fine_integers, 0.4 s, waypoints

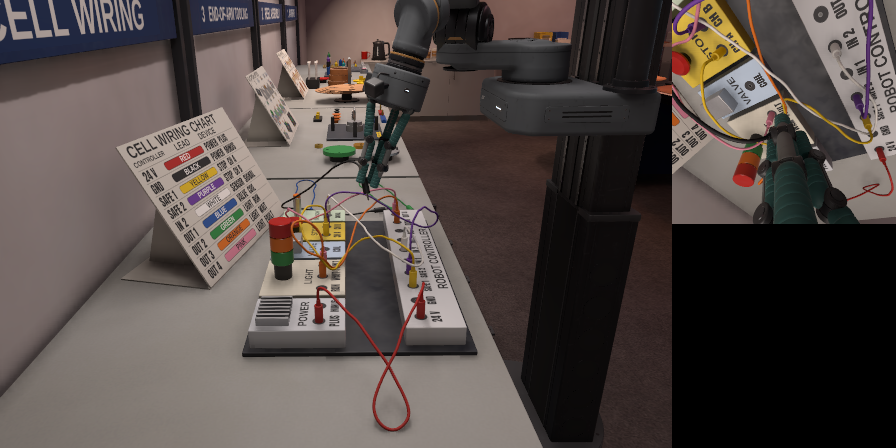R 421 241 191, 30 9 -95, -93 -18 -31, 16. Base. Camera 458 1173 475, 3 -93 -37, -100 -2 -2
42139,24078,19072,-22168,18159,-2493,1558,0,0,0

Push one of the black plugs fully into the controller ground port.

38657,31763,18635,-23765,15992,-5860,664,-1,0,0
